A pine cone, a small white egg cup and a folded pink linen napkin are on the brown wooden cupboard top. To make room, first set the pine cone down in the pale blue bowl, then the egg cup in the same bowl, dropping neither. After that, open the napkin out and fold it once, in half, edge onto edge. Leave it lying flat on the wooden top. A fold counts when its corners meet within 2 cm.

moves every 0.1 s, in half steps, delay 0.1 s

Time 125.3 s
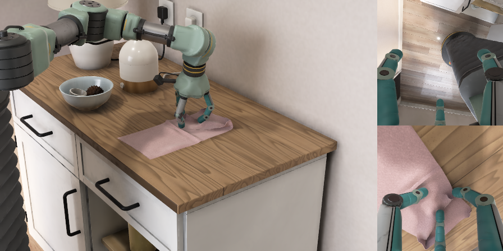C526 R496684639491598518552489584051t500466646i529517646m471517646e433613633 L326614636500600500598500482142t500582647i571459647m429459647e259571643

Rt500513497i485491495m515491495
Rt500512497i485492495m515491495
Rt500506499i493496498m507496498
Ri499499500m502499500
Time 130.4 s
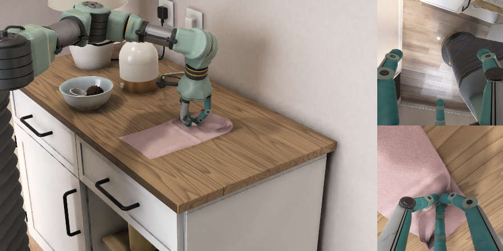C526 R497685636491598518552489584003t500490644i508504644m492505644e435613633 L326614636500600500598500482142t500582647i571459647m429459647e259571643

Rm503498499
Rt500502499i496498498
Rm504498498
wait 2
R501494498498500499500
R502488499493500496500
R505480497487500493500
R507472498484500492500
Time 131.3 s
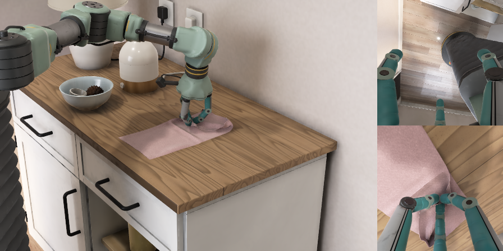C526 R498684636492599515552491585003t500490644i508504644m492504644e434613633 L327614636500600500598500481142t500582647i571459647m429459647e259571643

R507468496480500491500
R507468496480500489500e488496505
R505474495484500490500
R505480497487500493500
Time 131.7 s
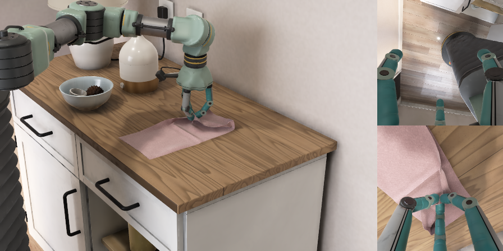C526 R500679635498600503552498585003t500490644i508504644m492504644e431612634 L326614636500600500598500481142t500582647i571459647m429459647e259571643

R503488497
hold
hold
hold
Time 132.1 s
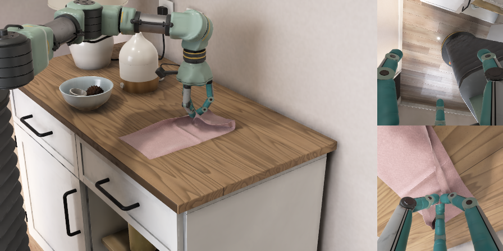C526 R500678635500600500552500586003t500490644i508504644m492504644e430612634 L326614636500600500598500481142t500582647i571459647m429459647e259571643

R501496496500496500500
R506494493500490500500
R511490488500478500500
R517488484500468500500
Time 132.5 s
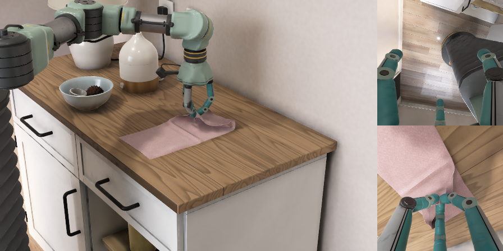C526 R501677634500600500547500588003t500490644i508504644m492504644e432611634 L326614636500600500598500482142t500582647i571459647m429459647e259571643

R521486483500462500500
R523484481500458500500
R523484481500456500500
R524484479500456500500
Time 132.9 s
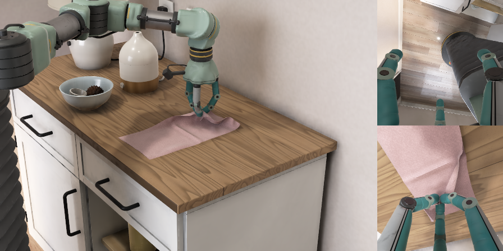C526 R505675631500600500523501597003t500490644i508504644m492504644e436607632 L326614636500600500598500481142t500582647i571459647m429459647e259571643

R522486479500456500500
R521486476501458498500
R519488474501456498500
R519488474500458500500e526472486
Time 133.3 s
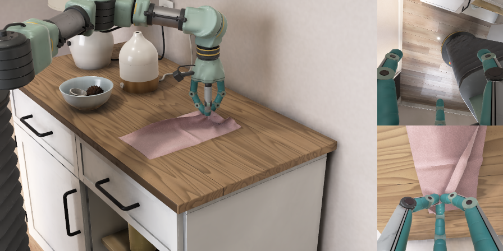C526 R509673627500600500497500600003t500490644i508504644m492504644e440604631 L327614636500600500598500482142t500582647i571459647m429459647e259571643

R520488472500456500500e529472485
R517488473500456500500
R518490472500456500500
R517490473500458500500
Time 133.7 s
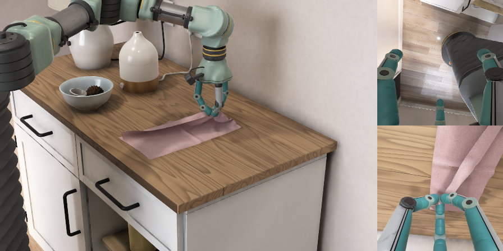C526 R513672623500600500470500595003t500490644i508504644m492504644e445599628 L327614636500600500598500482142t500582647i571459647m429459647e259571643

R519492474500458500500
R517492475501456498500
R517496475500456500500
R517498475500456500500
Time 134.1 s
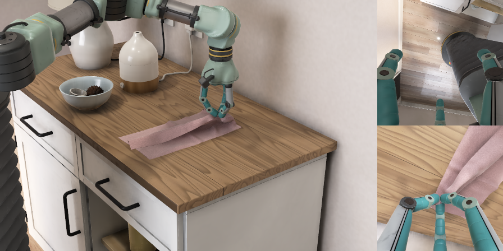C526 R516671619500600500445500584003t500490644i508504644m492504644e449595625 L327614636500600500598500481142t500582647i571459647m429459647e259571643

R517502475500458500500
R517502475501458498500
R517502475501458498500
R519500476500456500500
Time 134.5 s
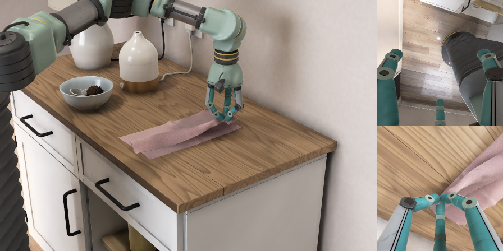C526 R520672614500600500425500566003t500490644i508504644m492504644e453593622 L327614636500600500598500481142t500582647i571459647m429459647e259571643

R518502478500456500500
R518504478500456500500
R516508479500456500500
R516510479500456500500
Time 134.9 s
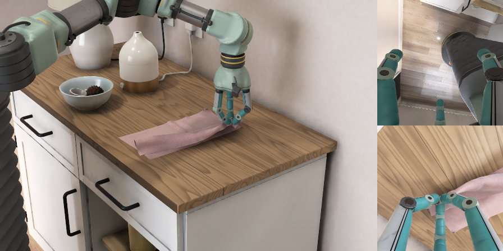C526 R523673611500600500410500544003t500490644i508504644m492504644e458592618 L327614636500600500598500481142t500582647i571459647m429459647e259571643

R515510481501458498500
R516512479501458498500e526494478
R517512482501458498500e529496477
R517514482500456500500e529500475
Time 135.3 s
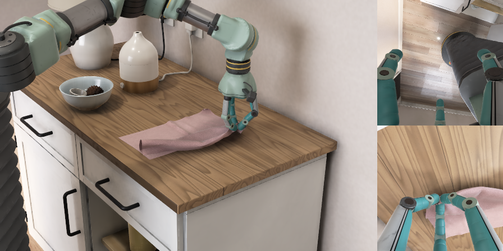C526 R527676607500600500402500518003t500490644i508504644m492504644e462590614 L327614636500600500598500481142t500582647i571459647m429459647e259571643

R517518482500456500500e524510479
R515522483500456500500
R512524485501458498500
R510524486501462498500
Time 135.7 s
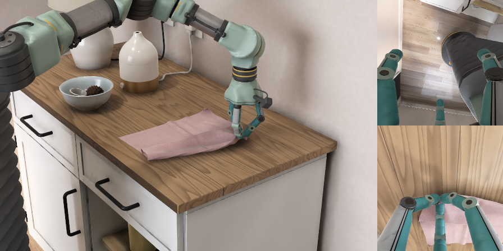C526 R530680605500600500400500491003t500490644i508504644m492504644e466592611 L327614636500600500598500481142t500582647i571459647m429459647e259571643

R507520487501470498500
R506512491500478500500
R501506496
R499500498
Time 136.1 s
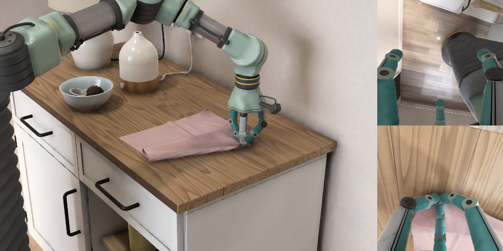C526 R532684603500600500403500476003t500490644i508504644m492504644e469593609 L327614636500600500598500481142t500582647i571459647m429459647e259571643

hold
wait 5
R498494499
hold
hold
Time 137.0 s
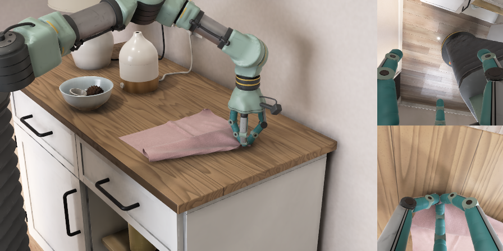C526 R531684603500600500403500476003t500490644i508504644m492504644e469593609 L327614636500600500598500482142t500582647i571459647m429459647e259571643

R497496497
hold
R499496498t500505498i492496496m508496496
R505498497500508500500t500515492i481489487m519489487
R514498495500516500500t500524483i470483473m530483473
R520500493500524500500t500527480i468482469m532482469
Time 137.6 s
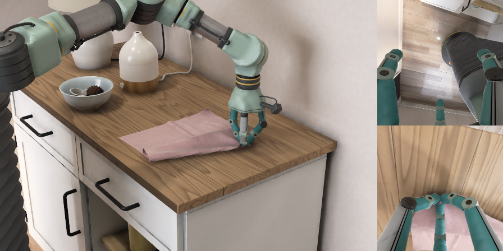C526 R532684603500600500402500478001t500491644i507504644m493504644e469594608 L327614636500600500598500482142t500582647i571459647m429459647e259571643

R523502492500526500500t500526481i469483470m531482470
R517504492500520500500t500525482i469483472m531483472
R510504492t500523484i472484475m528484475
R505500495502504499500t500518488i476487481m524487481
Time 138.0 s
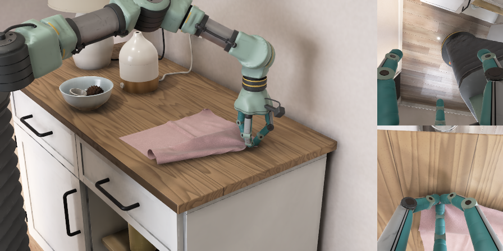C526 R536685602500600499400500491000t500491644i507503643m493504643e471597606 L327614636500600500598500481142t500582647i571459647m429459647e259571643

R503498497t500517490i479488484m521488484
R503496497t500512494i484492490m516491490
R503498495500500500500t500500499i497499498m503499498
R504498493t500493502i507505502m493504502
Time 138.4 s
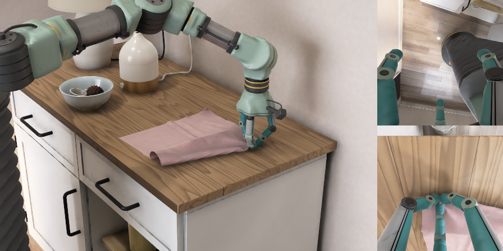C526 R537685602500600501400500493001t500491645i507503644m493504644e473598605 L327614636500600500598500482142t500582647i571459647m429459647e259571643

R504498493t500491502i509506503m492505503
R503496497t500488502i512508503m488507503
R503496497t500491502i507504502m493505502
R503498497t500490501i506504500m491505501
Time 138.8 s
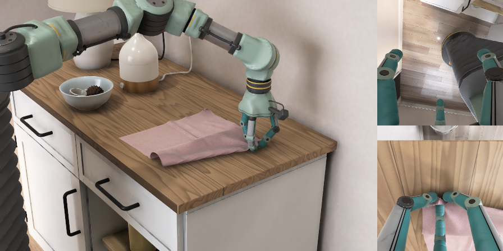C526 R538685601500600500400500493021t500481646i516509646m485509646e473599604 L327614636500600500598500481142t500582647i571459647m429459647e259571643

R503498495t500492501i504502500m492505501
R503500495t500491500i505503500m491505500
R503500497t500492500i504502500m491505500
R503500497t500493500i504502500m492505500
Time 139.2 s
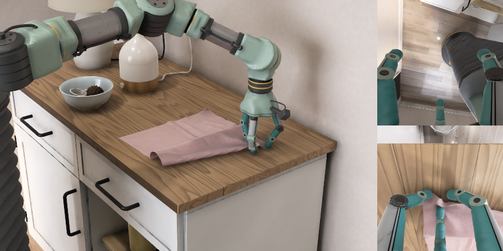C526 R539685600500600500400500493037t500472647i521512646m477513646e474599603 L327614636500600500598500481142t500582647i571459647m429459647e259571643

R503498495t500492500i506503500m491505500
R503498495i506503500
R503498495t500493500i508504500m492504500
R503498495i507504500m495503501
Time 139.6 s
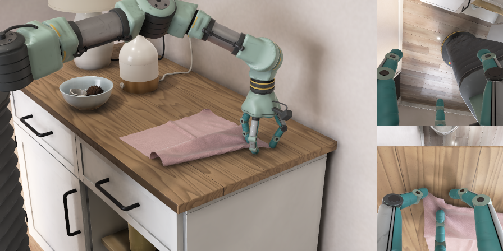C526 R540685600500600500400500493050t500465646i525515646m470517646e475600603 L327614636500600500598500482142t500582647i571459647m429459647e259571643

R503498495t500496500i501500500m496502500
R503498495t500501500i499499500m499500500
R503500495i502501501m501499501
Rt500504500i497498500m505497500
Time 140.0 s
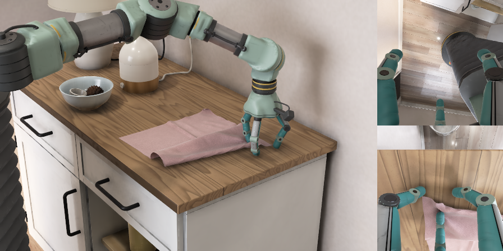C526 R541685599500600500400500493059t500461646i529517646m466520646e476600602 L327614636500600500598500481142t500582647i571459647m429459647e259571643

R501498496t500509498i490494497m512492498
Rt500500501i503502500m501499500
Rt500498501i506503501m498501501
Rm494503502
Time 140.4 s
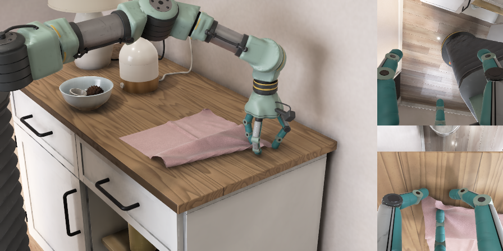C526 R542685599500600500400500493047t500467646i526515645m472516645e476601601 L327614636500600500598500482142t500582647i571459647m429459647e259571643

Rt500496501i504502501m495503502
Rt500497500
Rm496502501
Rt500500499m495502501
Rt500501500
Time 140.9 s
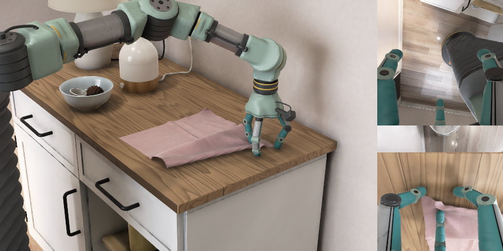C526 R542685599500600500400500493058t500462646i532518647m468518646e476601601 L327614636500600500598500481142t500582647i571459647m429459647e259571643

R498492499m496502501
R496482499t500503500i497498500m501499501
R486466496500502500500t500504499i495497499m505497499
R472456495500504500500t500514496i482489493m520489493
R447456490500508500500t500503500i496498499m505497499
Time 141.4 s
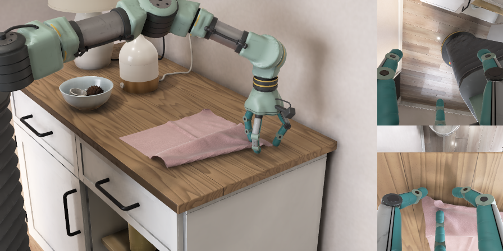C526 R540681599500600500400500494046t500468645i526515645m473515646e474597603 L327614636500600500598500482142t500582647i571459647m429459647e259571643

R421466486500510500500t500512497i486492495m515492495
R399476482500512500500t500495502i508505503m493505503
R387482481498514499500i508505503e431440550
R383486480498516499500
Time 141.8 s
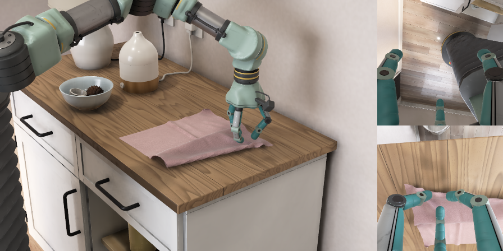C526 R525676596500600501400500501040t500470646i524514645m476514645e464585611 L326614636500600500598500481142t500582647i571459647m429459647e259571643

R381488479499516502500
R382488477499516502500
R382488477499516502500m499500500
R388488479500514500500
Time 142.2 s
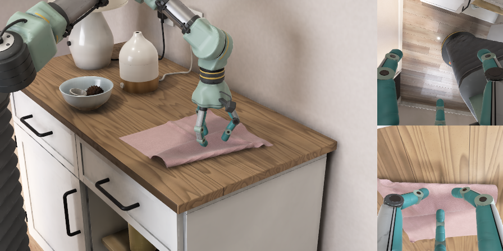C526 R506675593500600500400500510049t500468646i528516647m472517646e455578616 L327614636500600500598500481142t500582647i571459647m429459647e259571643

R395488481500514500500
R417490485499510502500
R441492489499508502500
R469496494
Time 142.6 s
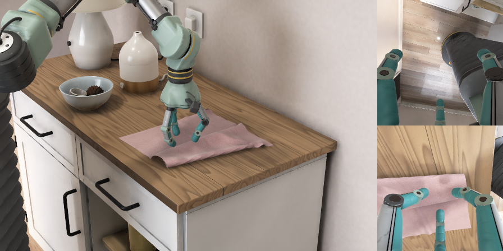C526 R488673590500600500402500518049t500468646i529517647m472517646e443571621 L326614636500600500598500482142t500582647i571459647m429459647e259571643

hold
hold
R501498498
hold
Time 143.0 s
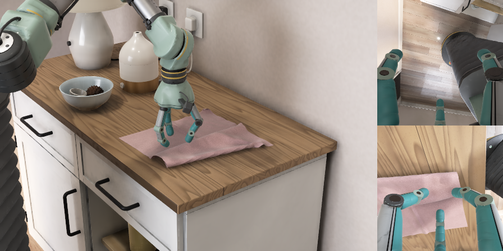C526 R486673590500600500402500519049t500468646i529517647m472517646e442571621 L327614636500600500598500481142t500582647i571459647m429459647e259571643

hold
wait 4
R501506488500498500500t500504500i496497500m504498500
R502514478500496500500
R504528462500494500500t500504500i496497500m504498500
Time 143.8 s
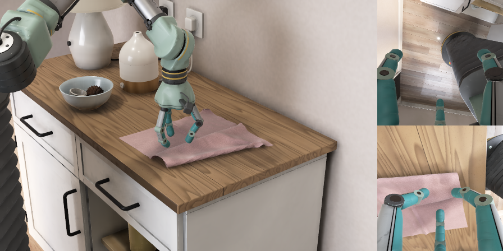C526 R487674588500600500402500518044t500470646i526515647m474515646e443572621 L326614636500600500598500482142t500582647i571459647m429459647e259571643

R504538452500492500500t500503500i495498499m504498499e546518483
R506540454500492500500t500511496i486492494m513492494
R503536464500492500500t500503499i495498498m504497499
R501528480t500508497i489494496m510494496
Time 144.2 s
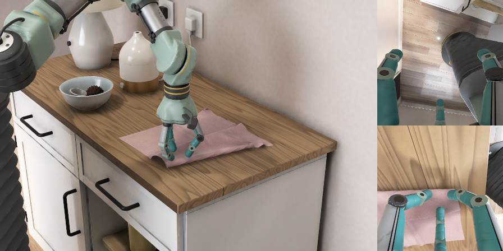C526 R488681581499600500401499513024t500478644i516509643m483510643e452575617 L327614636500600500598500481142t500582647i571459647m429459647e259571643

R498524491t500495502i507504503m494504503
R499516498t500495502
R498510499
hold
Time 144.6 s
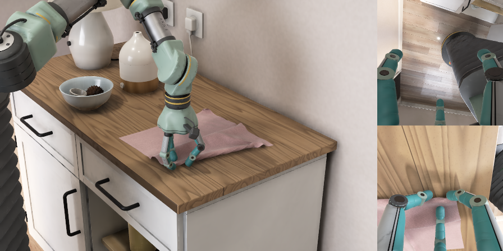C526 R488685580500600500401500512034t500475646i521512646m479513645e454578617 L326614636500600500598500482142t500582647i571459647m429459647e259571643

Rt500498501i502501501m497501501
Ri502501501m497501502
Rm496501502
Rt500498501i503502501m496502502
Rt500498501i503502501
Rm495502502
Rt500499501i501501501m497501502
Rt500503499i496498499m503498499
Rt500507498i491495497m508495497
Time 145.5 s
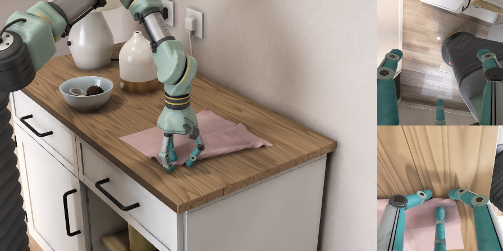C526 R488685580500600500401500512036t500474647i523513646m478513646e454578617 L326614636500600500598500481142t500582647i571459647m429459647e259571643

hold
hold
Rt500503499i497498499m503498499
Rt500503500i498498500m503499500
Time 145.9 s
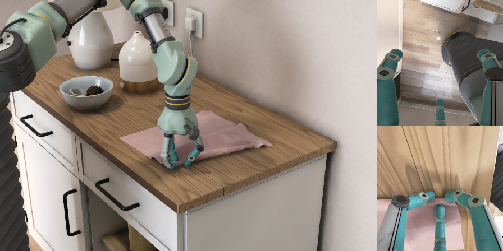C526 R488685580500600500401500512020t500480645i515509644m486508643e454578617 L327614636500600500598500481142t500582647i571459647m429459647e259571643

Ri498499500
Rt500502500i498499500m502499500
Rt500503499i497499499m502498499
Rm502498499
Ri498499500m502499500
Rt500501500
Rt500501500i499499500
Ri499499500m502499500
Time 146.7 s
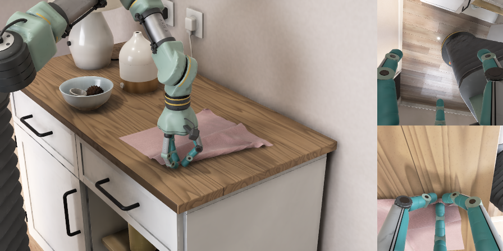C526 R488685580500600500401500512009t500486644i510506643m491505643e454579617 L327614636500600500598500481142t500582647i571459647m429459647e259571643

Rt500502500i498499499
hold
Rt500502500m502499499
Ri499499500
Rt500501500i499499500
Rt500501500
Ri498499500m501499500
Rt500501500
Rt500501500m502499500
Rt500502500
hold
Ri498499499m503499499
Rt500502499i497499499
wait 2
R498494499
R496488501
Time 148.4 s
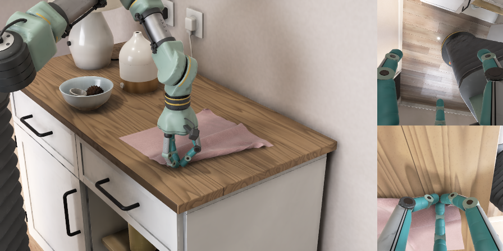C526 R488685580500600500401500512003t500489644i508505644m492504644e454578617 L327614636500600500598500481142t500582647i571459647m429459647e259571643

R495480503
R495472503
R495468503t500502500
R493468502
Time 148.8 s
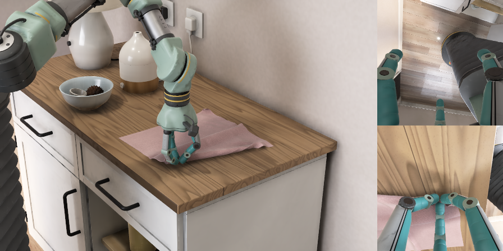C526 R488682581500600500401500512003t500489644i508505644m492504644e452575617 L327614636500600500598500482142t500582647i571459647m429459647e259571643

R495474503
R495480503t500502499i497498499m504498499
hold
hold
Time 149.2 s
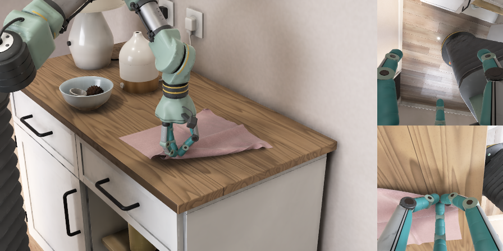C526 R487678581500600500401500512003t500490645i508505644m492504644e449573618 L326614636500600500598500481142t500582647i571459647m429459647e259571643

Rt500503499i496498498m504498498
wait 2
R499494498497500497500
R498492499491500494500
R498488499485500488500
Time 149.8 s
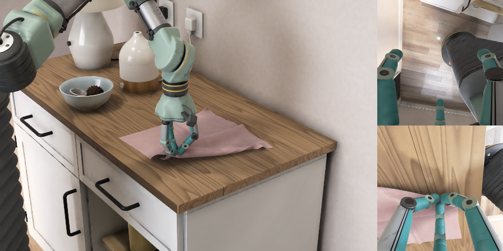C526 R487678581501600498401501512003t500490645i508504644m493504644e448573619 L327614636500600500598500481142t500582647i571459647m429459647e259571643

R498484501477500484500
R496480501472500480500e415536556
R496480501468500479500e406548558
R496480499466500479500e403552553
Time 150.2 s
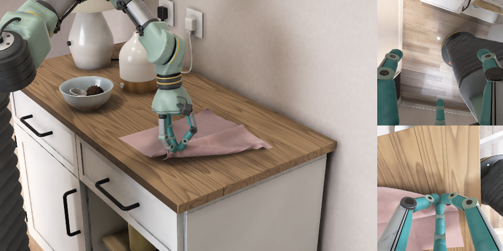C526 R487675581510598485401512511003t500490645i508504644m493504644e439577625 L327614636500600500598500482142t500582647i571459647m429459647e259571643

R499480498464500478500e404566549
R499480498466500479500
R498480499467500477500
R498482499469500477500
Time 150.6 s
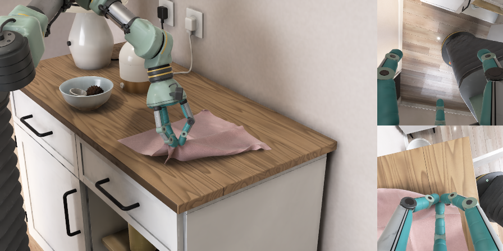C526 R487671581524590463404529506003t500490645i508504644m493504644e419590636 L326614636500600500598500481142t500582647i571459647m429459647e259571643

R498482499470500480500
R499486498477500486500
R501490498484500490500
hold
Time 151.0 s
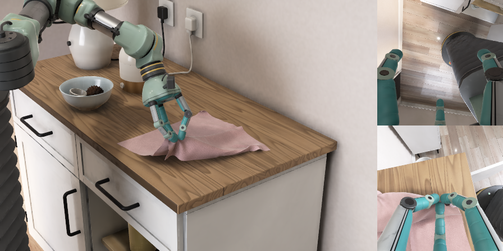C526 R487669581533580450408539501003t500490645i508504644m493504644e407601638 L326614636500600500598500481142t500582647i571459647m429459647e259571643

hold
hold
R499498498
hold
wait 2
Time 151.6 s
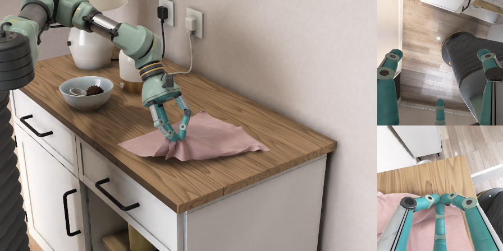C526 R487668581534579449408540500003t500490645i508504644m493504644e407602638 L326614636500600500598500482142t500582647i571459647m429459647e259571643

hold
R501498498503500503500
R500498500509500506500
R499496502518500511500
R498496501525500515500
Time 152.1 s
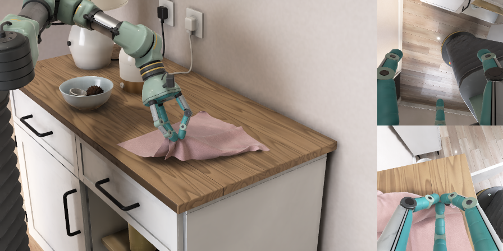C526 R487668581532581451407538501003t500490645i508504644m493504644e408600638 L326614636500600500598500482142t500582647i571459647m429459647e259571643

R498494501530500518500
R497496503532500521500
R499496504533500523500
R497496505535500524500
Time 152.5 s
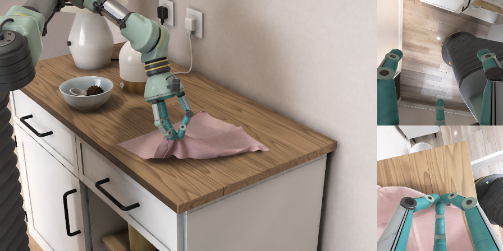C526 R487668582522591466404526507003t500490645i508504644m493504644e417587635 L326614636500600500598500481142t500582647i571459647m429459647e259571643

R497496503535500524500
R497496505536500522500
R497496503533500523500e578434438
R497496505533500523500
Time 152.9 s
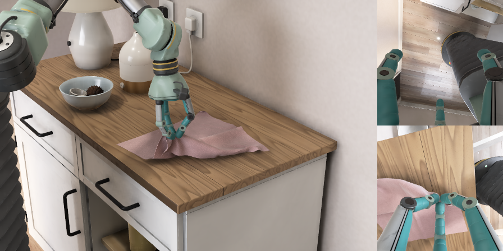C526 R486668584509599487401510511003t500490645i508504644m493504644e432573627 L326614636500600500598500481142t500582647i571459647m429459647e259571643

R497496503532500521500
R497496503530500518500
R498496501525500515500
R498496501516500510500
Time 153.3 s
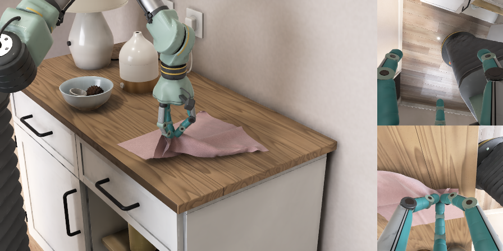C526 R485668586496600506401495512003t500490645i508504644m493504644e445563614 L327614636500600500598500482142t500582647i571459647m429459647e259571643

R498498499509500506500
R498498499
hold
hold
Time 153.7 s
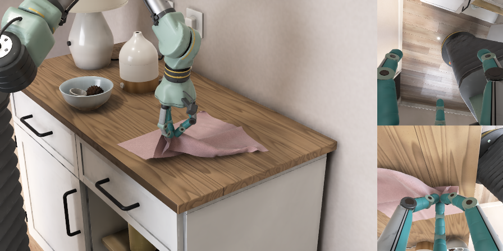C526 R485668586492599512401491511003t500490645i508504644m493504644e450560609 L327614636500600500598500482142t500582647i571459647m429459647e259571643

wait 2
R500498494495500497500
R503500490489500493500
R506502483481500487500
R510506478473500483500
